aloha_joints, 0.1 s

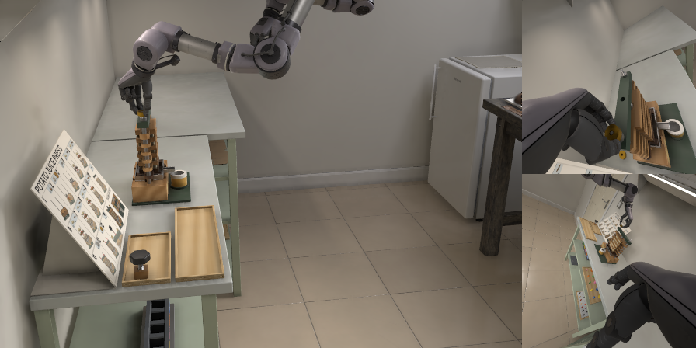R joints -16 50 129 72 -71 -40, 348 -301 329, 1 0 -100, 38 93 0, 96, tips 15 -10 124, 26 103 125, 5 104 125, -11 40 66, -27 37 59. L joints 16 29 89 50 -75 -35, 540 393 290, 0 0 -100, -82 57 0, 21, tips 16 -27 124, 22 -64 126, 5 -62 124, -12 -43 56, -28 -40 51. Torso joints 710. Base. Camera -217 1913 757, 24 -90 -37, -97 -25 -2
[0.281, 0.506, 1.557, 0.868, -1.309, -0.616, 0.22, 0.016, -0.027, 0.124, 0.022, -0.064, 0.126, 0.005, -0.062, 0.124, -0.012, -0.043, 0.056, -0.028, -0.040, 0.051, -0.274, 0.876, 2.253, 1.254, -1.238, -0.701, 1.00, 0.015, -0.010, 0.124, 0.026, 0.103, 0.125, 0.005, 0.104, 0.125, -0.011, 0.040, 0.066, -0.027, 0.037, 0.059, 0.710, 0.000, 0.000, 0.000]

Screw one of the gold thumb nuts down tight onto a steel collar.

[0.448, 0.511, 1.327, 1.065, -1.544, -1.128, 0.20, 0.017, -0.026, 0.124, 0.022, -0.063, 0.126, 0.005, -0.061, 0.124, -0.012, -0.043, 0.056, -0.027, -0.040, 0.051, -0.275, 0.876, 2.255, 1.254, -1.238, -0.699, 1.00, 0.015, -0.010, 0.124, 0.026, 0.103, 0.125, 0.005, 0.104, 0.125, -0.011, 0.040, 0.066, -0.027, 0.038, 0.059, 0.710, 0.000, 0.000, 0.000]
